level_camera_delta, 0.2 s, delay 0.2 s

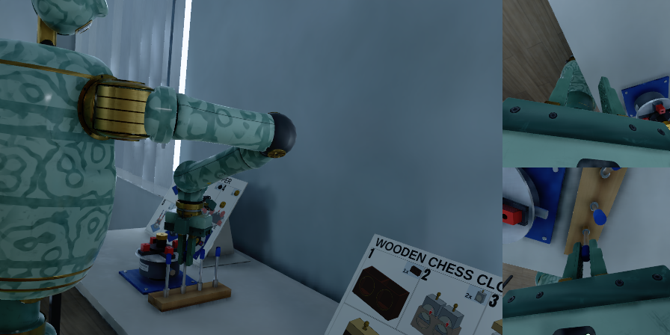R -127 418 1236, 0 100 0, 94 0 -35, 12. L -499 332 1500, 0 100 0, 100 0 2, 42. Base. Camera 528, 1 13 99, 100 -10 0

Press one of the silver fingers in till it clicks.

R500485501500499500488 L500500500
